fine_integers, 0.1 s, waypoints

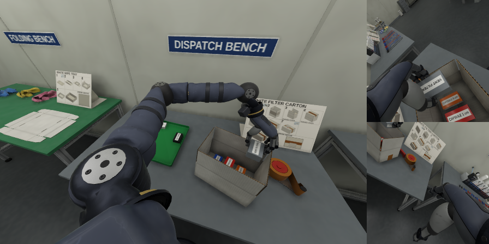R 361 -398 1127, 0 0 -100, 87 50 0, 96, tips 15 -12 123, 21 105 124, 4 106 125, -12 106 121, -28 104 102. L 525 140 1030, -10 -3 -99, -31 95 0, 45, tips 15 -17 124, 21 -76 125, 4 -77 125, -13 -77 121, -27 -73 109. Base. Head 53 39. Camera 102 68 1417, 47 61 -63, 79 -61 0
36145,-39806,112741,-15714,-27182,18,9600,1479,-1191,12283,2069,10529,12435,369,10649,12547,-1228,10649,12129,-2794,10418,10232,52488,13973,102984,4786,-30013,232,4477,1478,-1681,12444,2093,-7641,12535,413,-7675,12510,-1267,-7654,12137,-2711,-7284,10909,0,0,0,9184,6861

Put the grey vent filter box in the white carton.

36166,-39806,112731,-15696,-27190,50,9600,1483,-1206,12278,2063,10551,12447,373,10646,12551,-1223,10665,12125,-2788,10434,10226,52511,13960,99178,4786,-30013,233,3042,1471,-3788,12040,2078,-6403,12340,431,-7041,12336,-1246,-7365,12182,-2716,-7266,10909,8,0,2,9170,6862
